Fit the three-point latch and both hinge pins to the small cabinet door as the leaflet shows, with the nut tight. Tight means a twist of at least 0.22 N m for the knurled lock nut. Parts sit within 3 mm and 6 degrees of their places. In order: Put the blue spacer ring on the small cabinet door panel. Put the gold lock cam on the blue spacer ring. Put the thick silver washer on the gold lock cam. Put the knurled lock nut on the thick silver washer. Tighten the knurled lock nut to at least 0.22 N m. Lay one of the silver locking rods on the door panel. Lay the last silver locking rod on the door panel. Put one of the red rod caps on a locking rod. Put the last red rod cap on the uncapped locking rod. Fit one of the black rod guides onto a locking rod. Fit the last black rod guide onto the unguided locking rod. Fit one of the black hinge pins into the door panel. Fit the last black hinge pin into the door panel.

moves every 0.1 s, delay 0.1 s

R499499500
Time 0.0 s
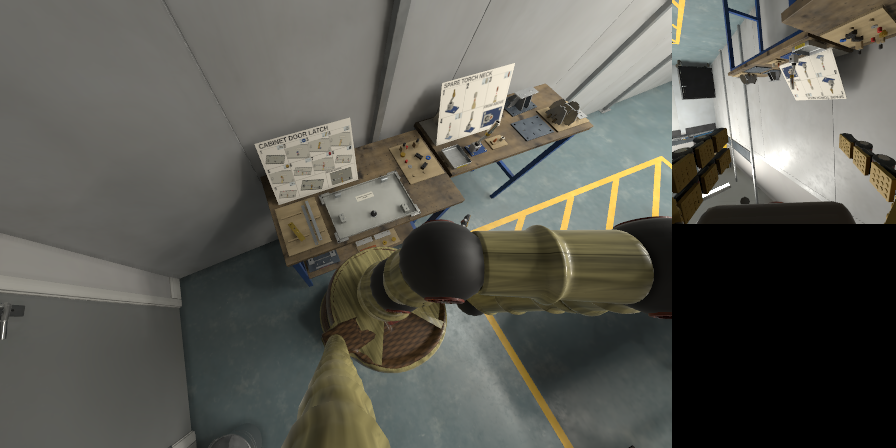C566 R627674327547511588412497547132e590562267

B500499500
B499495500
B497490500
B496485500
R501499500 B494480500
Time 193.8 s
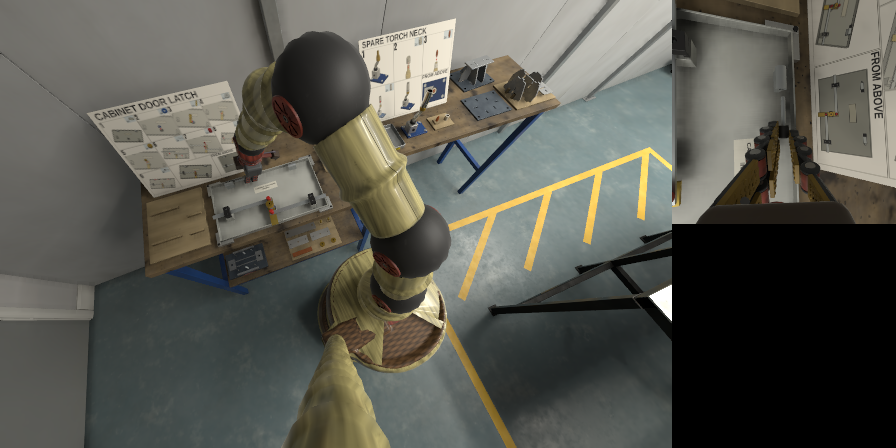C566 R416679378464591522465465587012e496543310

R497500498
R496499497
R496498497
R496498498
R496498498
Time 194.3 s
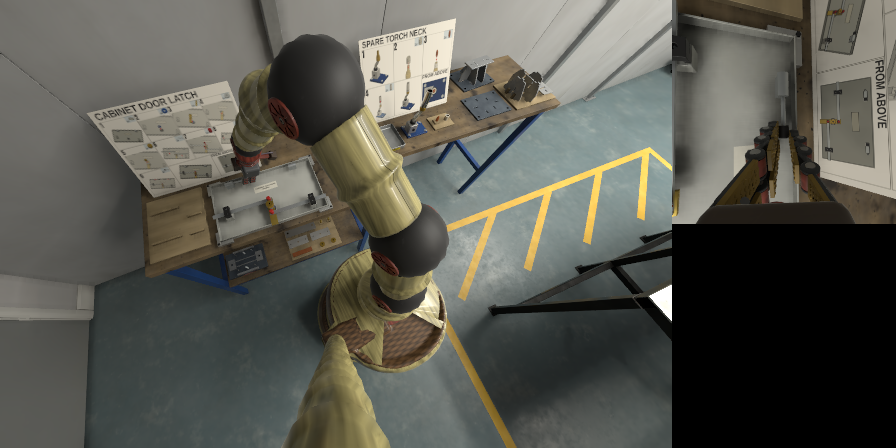C566 R414680377464591521464465586012e495544310

R496498498
R496498498
R496498498
R496498498
R496498498
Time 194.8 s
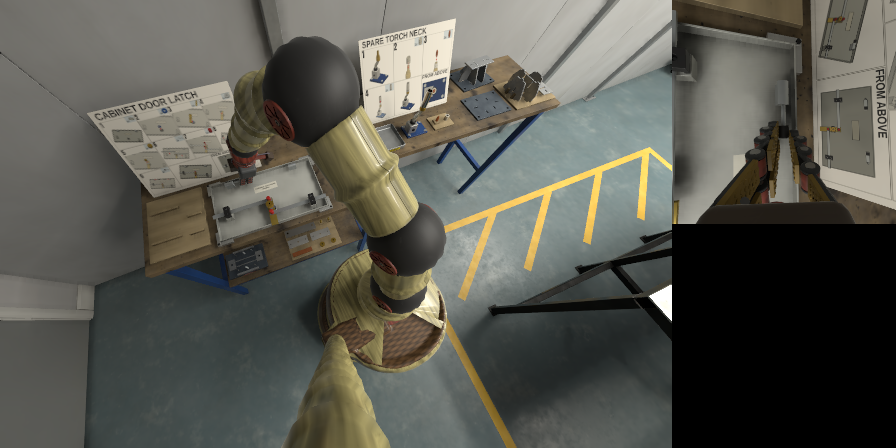C566 R411680376464591521463465586012e493545310

R496498498
R496498497
R496498497
R496498498
R496498498
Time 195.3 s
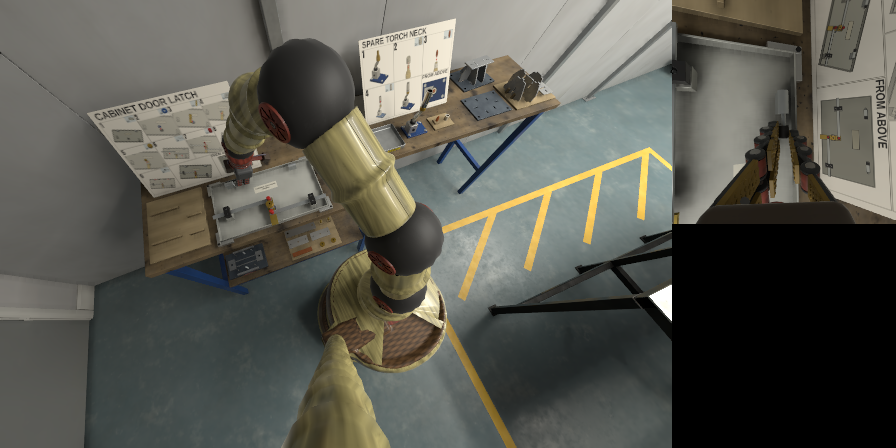C566 R408680375464591521464465586012e492545310

R496498498
R496498498
R496498498
R496498497
R495498497
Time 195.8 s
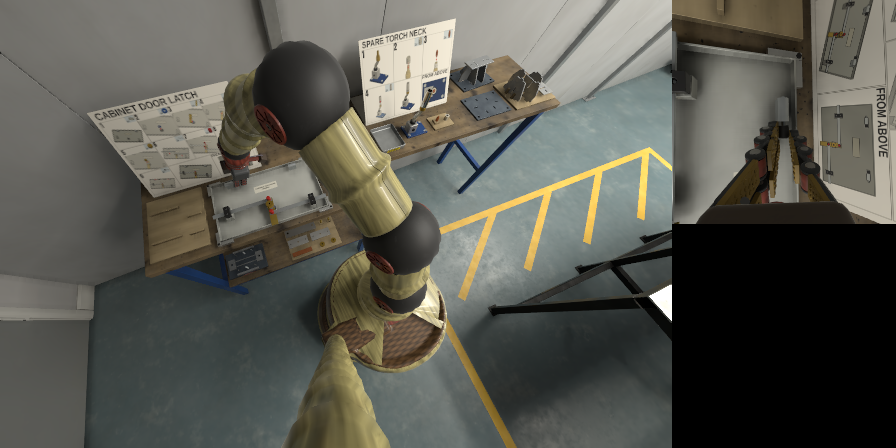C566 R406680374464591521463466586012e491545310

R501498499500500500500
hold
R501498500500500501500
hold
hold
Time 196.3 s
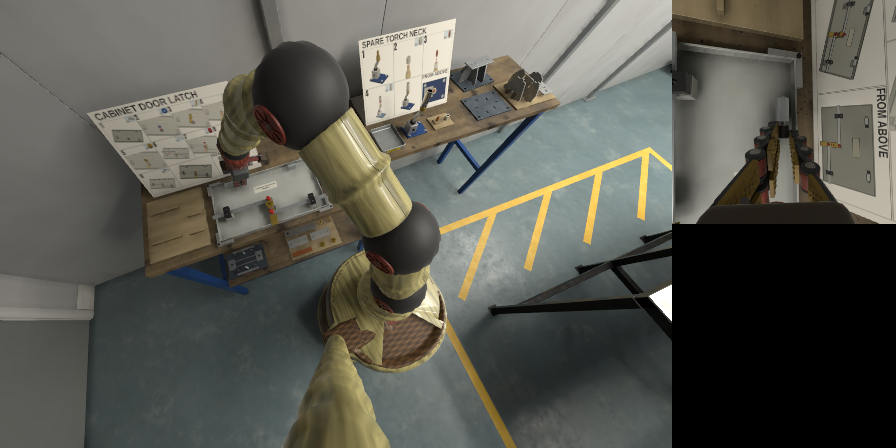C566 R406680374464591521463465586012e490545309

hold
R501498500
hold
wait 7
R501498500500500500512
hold
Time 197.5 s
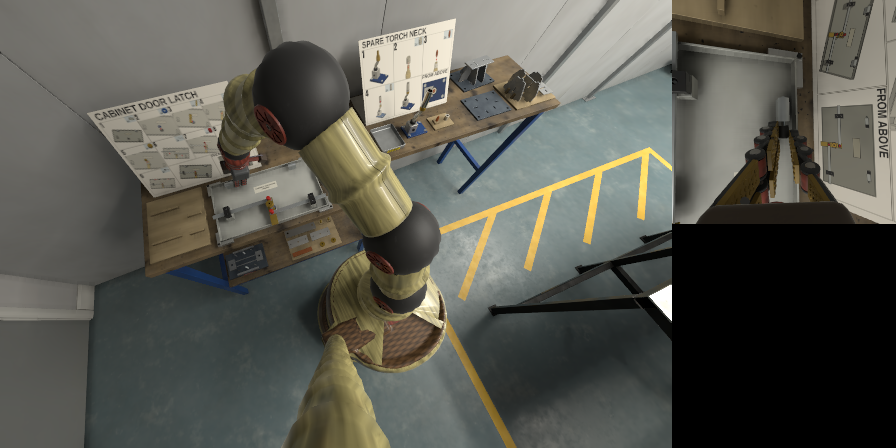C566 R406680374464591521463465586012e491545310

hold
hold
hold
hold
hold
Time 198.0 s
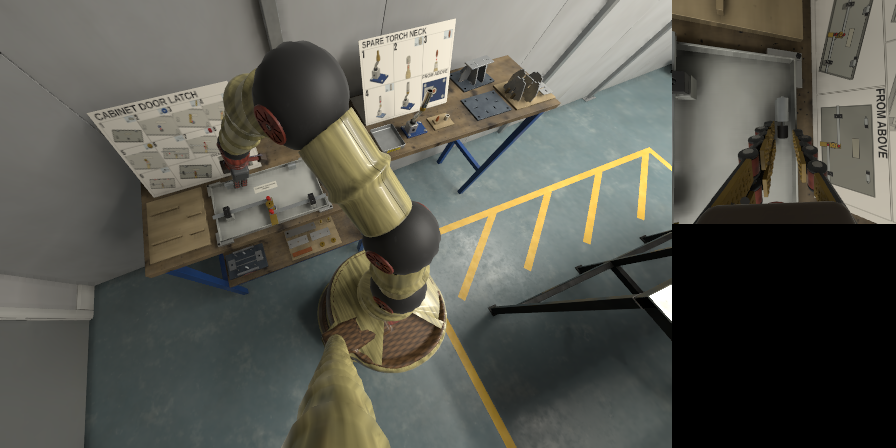C566 R406680374464591521463466586024e491545310

hold
R503498500
R505498501
R509498502
R512498504
R514498505
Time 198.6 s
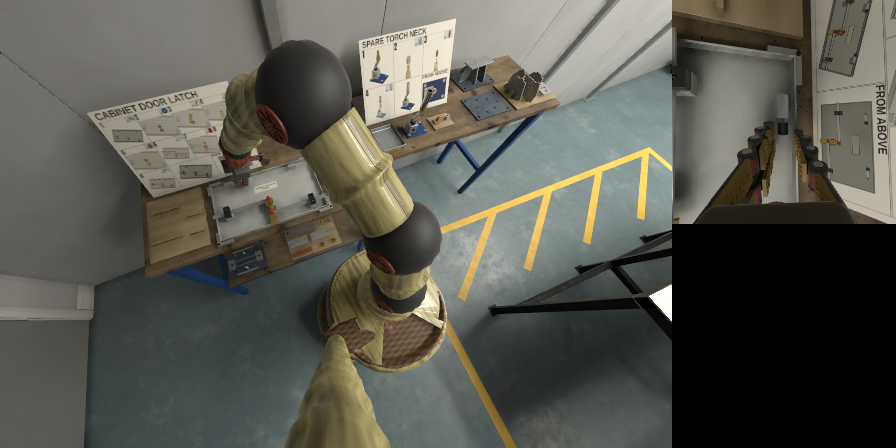C566 R408680374464591521463466586024e492545310

R512498506
R507498505
R502498504
hold
hold
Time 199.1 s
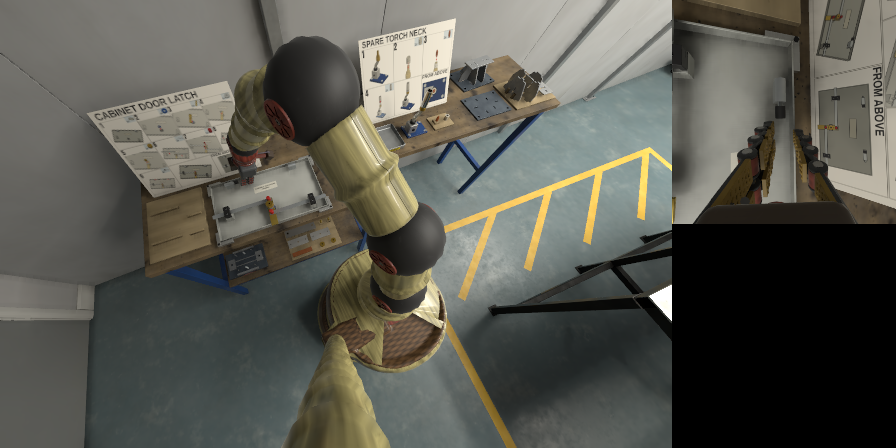C566 R412680377464591521463466586024e493545311

R502498500
R502498500500500501482
hold
hold
hold
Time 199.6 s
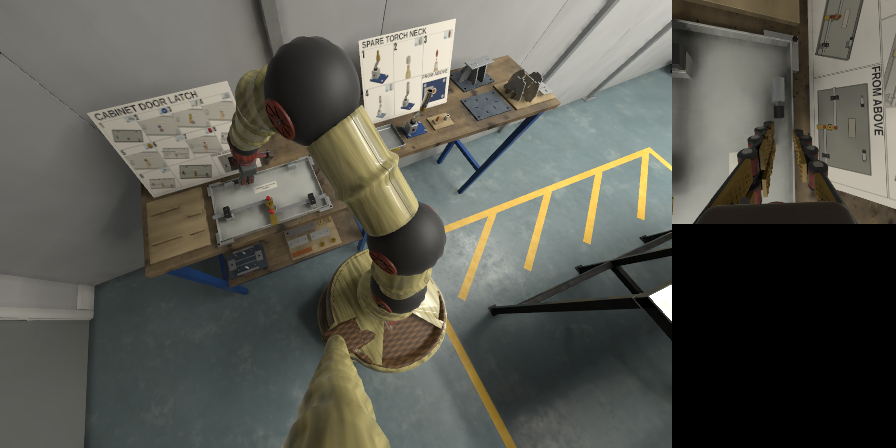C566 R412680377463591521463465586024e494545311

hold
hold
hold
hold
hold
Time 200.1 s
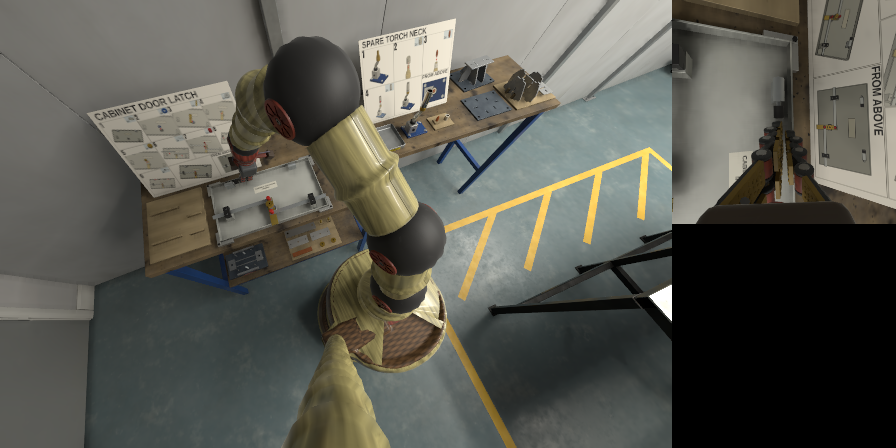C566 R412680377463591521463465586003e494545311

hold
R501498499
R500498499
R499498499
R498498498
R498498498
R498498498
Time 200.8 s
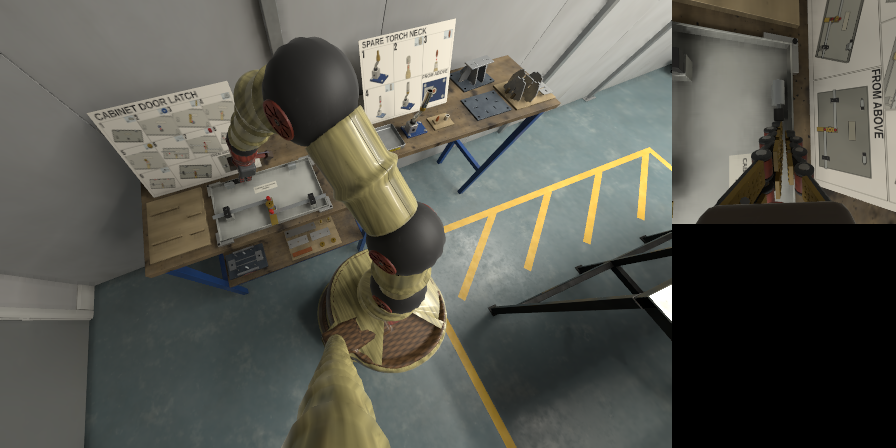C566 R411680377463591521464465586003e493545311

R498498499
R498498499
R498498498
R498498498
R498498498
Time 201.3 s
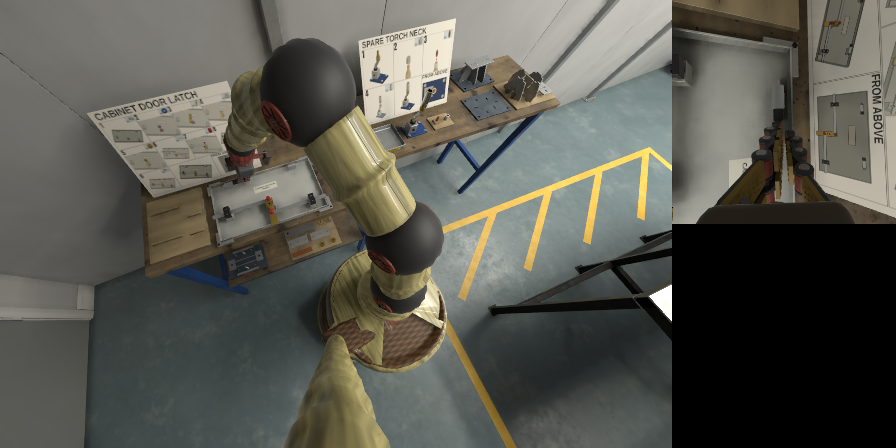C566 R409680376463591521464465587003e492545310

R501498500
hold
hold
R501498499
hold
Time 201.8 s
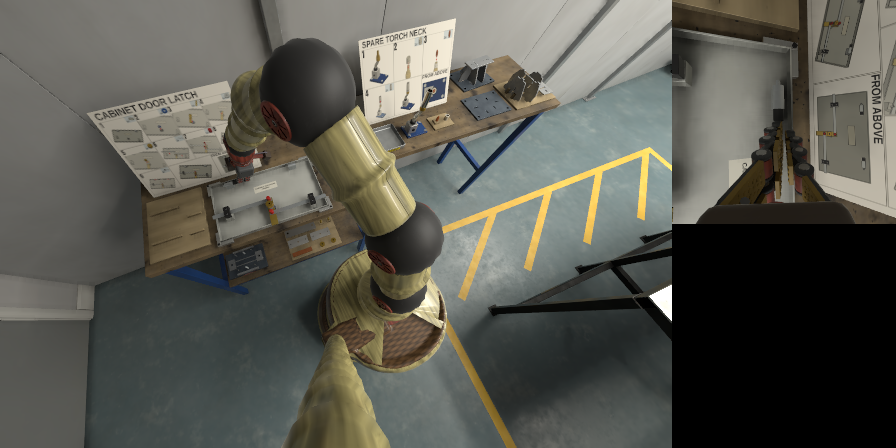C566 R409680377463591521464465586002e492545310

hold
R503493497
R505486496501500500500
R512474497
R521467501502500499521
R533469515504499497500
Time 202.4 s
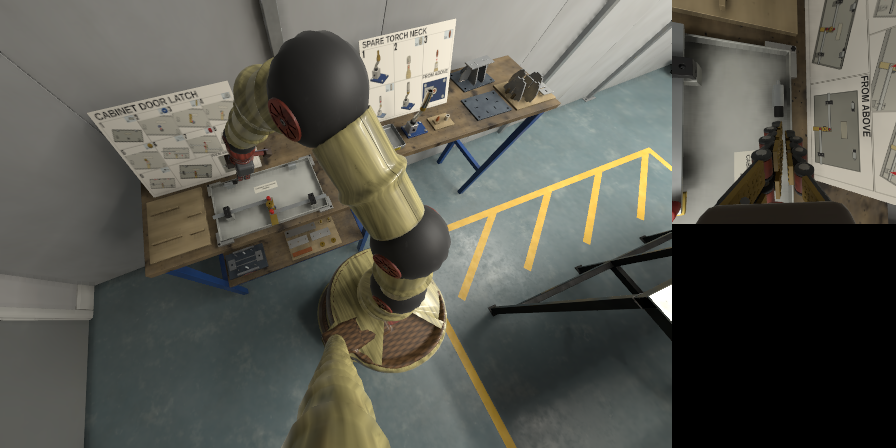C566 R413673376464590522464464586003e496542308

R543477528507499495500
R547486539508500492500
R548491542508501490500
R549495543508501485500
R550496543509502481500
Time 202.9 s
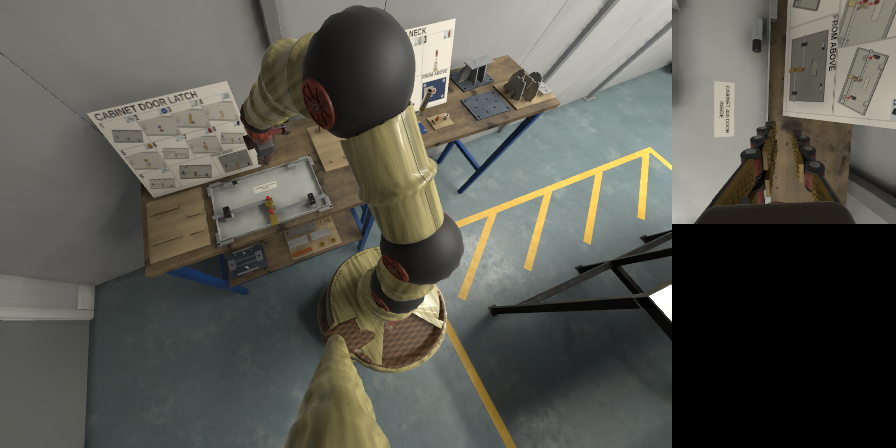C566 R433664392474591533458459581023e505537306

R550496543509503475500
R550496543509504471500
R548496542510505469500
R546496540510505468500
R544495538510505468500
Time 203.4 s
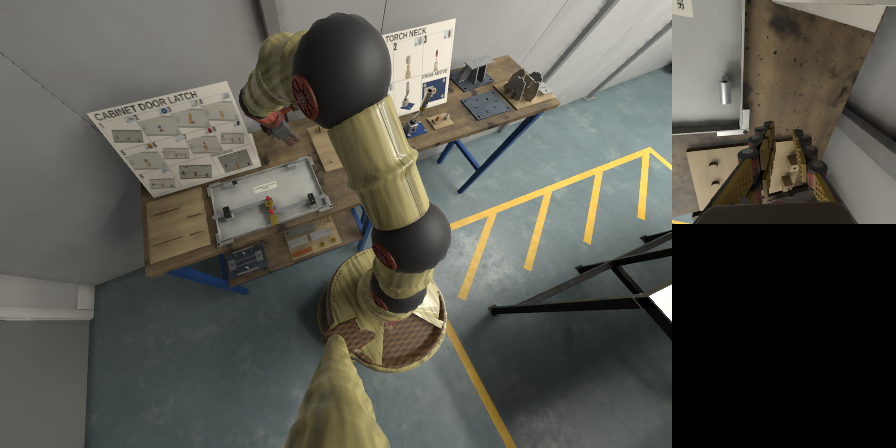C566 R458663414517587546445470578024e502542314

R542495536510505468500
R540495534511505468500
R539495533511505468500
R539496532511506468500
R540499532510505469500
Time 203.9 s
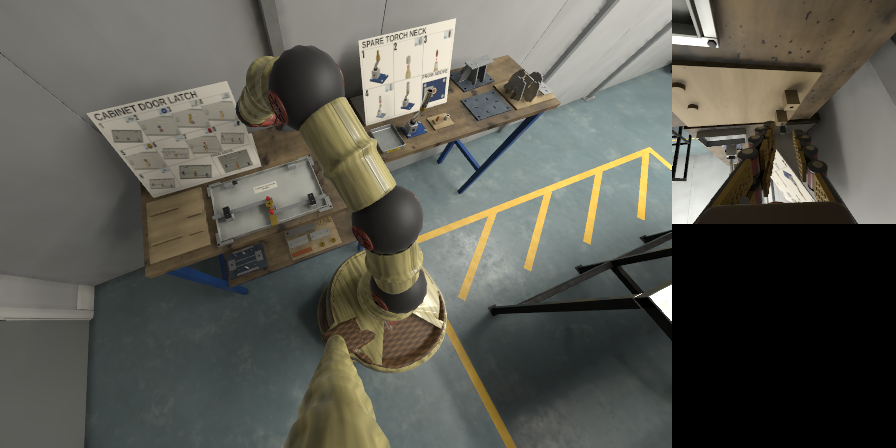C566 R478661432562556554440489580024e489556328

R537507529508504474500
R533514525507503481500
R524514516505501490500
R514511508502500495500
R507504502
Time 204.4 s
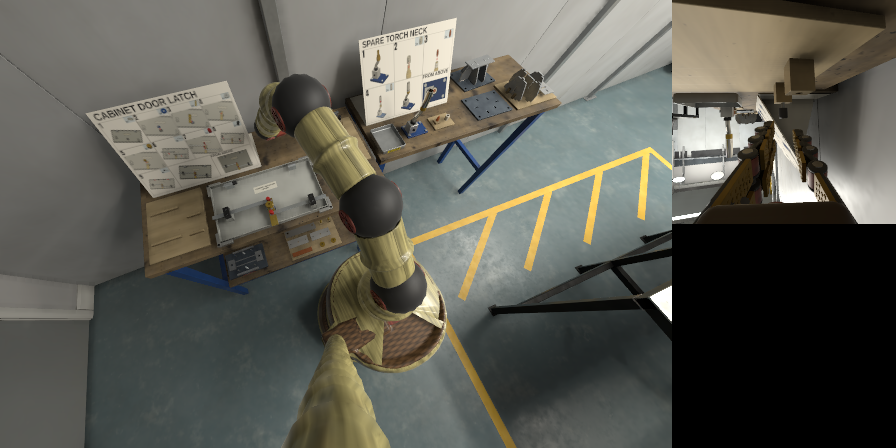C566 R493666444579527555443500582024e484576342

R503503500
hold
hold
R504503502
R508507504501500501500
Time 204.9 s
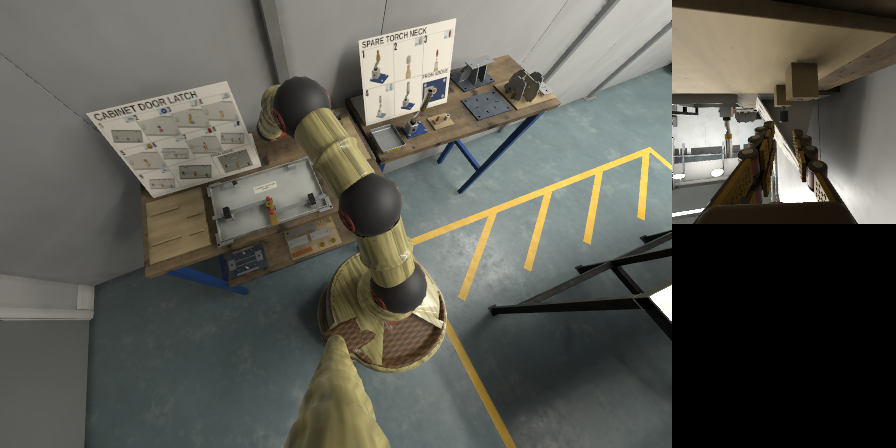C566 R494668445580525555443500582024e483578344

R511509506
R512508507
R512505507
R511503505
R506500503
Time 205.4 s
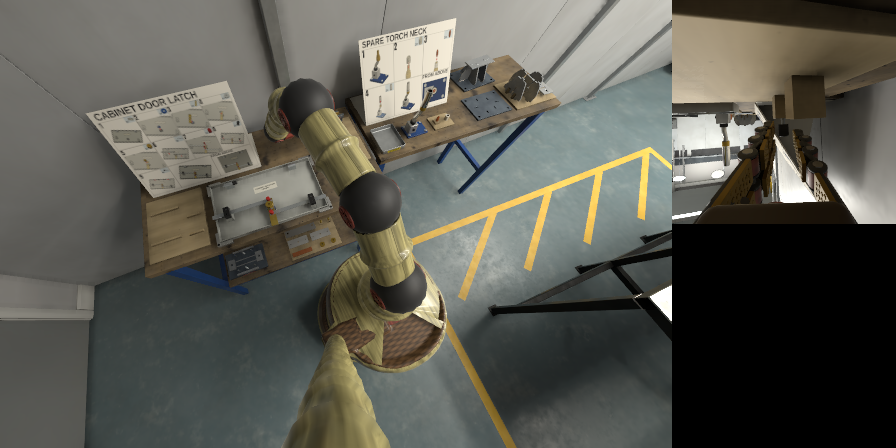C566 R499672448580525555443499582024e485580347

hold
hold
R501498499500500500483
hold
hold
hold
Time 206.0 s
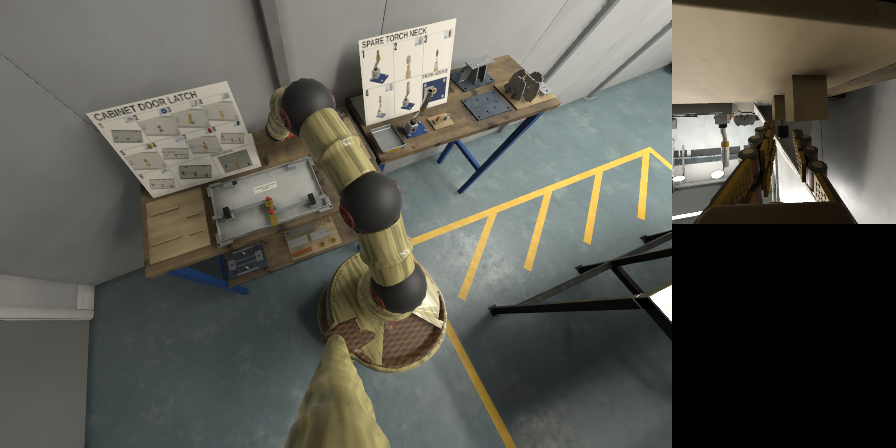C566 R500672449580525555443499582021e486581348

hold
hold
hold
hold
hold
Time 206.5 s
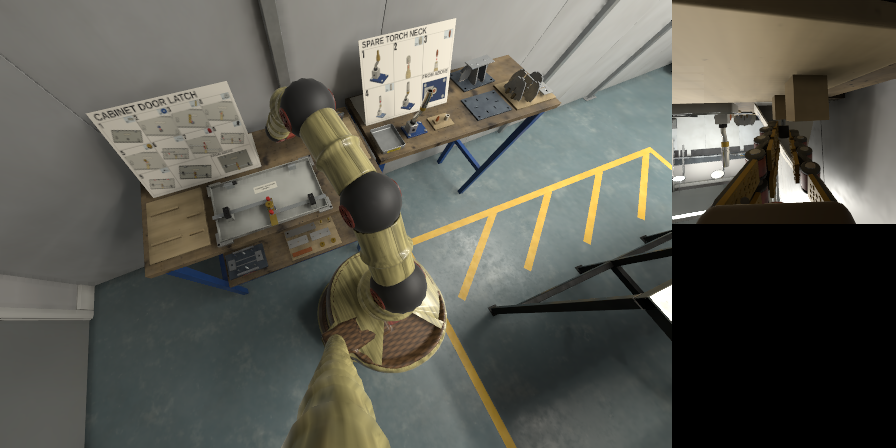C566 R500672449580525555443500582012e486581348

hold
R501492500
R501485500
R502477499
R502473498500500501500
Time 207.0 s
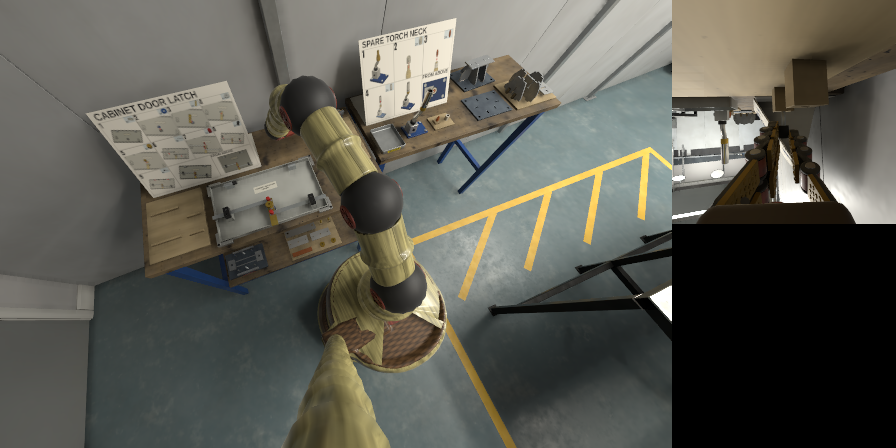C566 R500669449580525555443499582012e486579347

R500471498501501502500
R497472495504502505500
R491482489510504512500
R485491483516506520500
R482498479519508524500
